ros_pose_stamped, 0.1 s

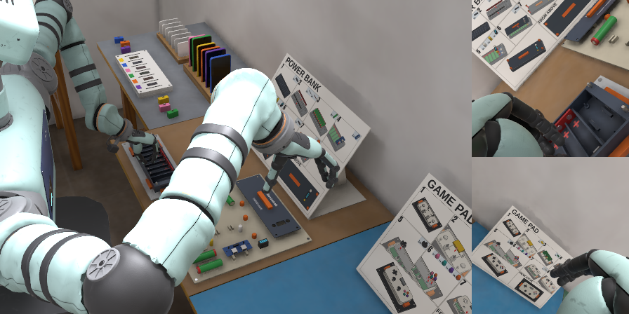R 477 -222 489, 0 0 -100, 100 0 0, 81, tips 13 -10 103, 18 89 104, 3 89 105. L 286 416 54, 7 -1 -100, -98 -18 -7, 9, tips 13 -29 104, 18 -50 106, 2 -50 105. Base. Camera 218 -818 1064, 20 75 -63, 97 -24 2
right_pose: {position: {x: 0.4768, y: -0.2221, z: 0.4893}, orientation: {x: 0.707, y: 0.707, z: 0.001, w: 0.000}}
right_gripper: {position: 0.0806}
right_thumb: {thumb_x: 0.0126, thumb_y: -0.0103, thumb_z: 0.1033}
right_index: {index_x: 0.0178, index_y: 0.0890, index_z: 0.1043}
right_middle: {middle_x: 0.0034, middle_y: 0.0895, middle_z: 0.1053}
left_pose: {position: {x: 0.2863, y: 0.4155, z: 0.0536}, orientation: {x: -0.766, y: 0.642, z: -0.029, w: 0.019}}
left_gripper: {position: 0.0090}
left_thumb: {thumb_x: 0.0128, thumb_y: -0.0287, thumb_z: 0.1041}
left_index: {index_x: 0.0178, index_y: -0.0504, index_z: 0.1059}
left_middle: {middle_x: 0.0024, middle_y: -0.0503, middle_z: 0.1052}
base: {forward: 0.0000, left: 0.0000, turn_left: 0.000}

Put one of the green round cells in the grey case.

right_pose: {position: {x: 0.4778, y: -0.2221, z: 0.4887}, orientation: {x: 0.707, y: 0.707, z: 0.001, w: 0.000}}
left_pose: {position: {x: 0.3044, y: 0.3627, z: 0.0541}, orientation: {x: -0.769, y: 0.638, z: -0.019, w: 0.010}}
left_gripper: {position: 0.0084}
left_thumb: {thumb_x: 0.0127, thumb_y: -0.0294, thumb_z: 0.1037}
left_index: {index_x: 0.0178, index_y: -0.0504, index_z: 0.1049}
left_middle: {middle_x: 0.0030, middle_y: -0.0503, middle_z: 0.1053}
base: {forward: -0.0001, left: 0.0000, turn_left: 0.000}
